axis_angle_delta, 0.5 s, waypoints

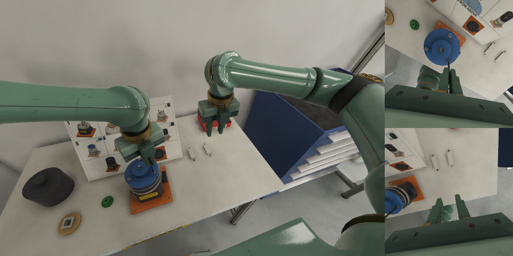R 422 -202 260, 0 0 -100, -2 -100 0, 30. L 392 24 235, 0 0 -100, 34 -94 0, 4. Base. Camera 119 -25 630, 66 -21 -72, -31 -95 0

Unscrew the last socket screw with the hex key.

right position: 0.0 0.0 0.0
left position: 0.0 0.0 -0.3; rotation: 0.00 0.01 1.00 49.7; gripper: 0.0
base: 0.0 0.0 0.0
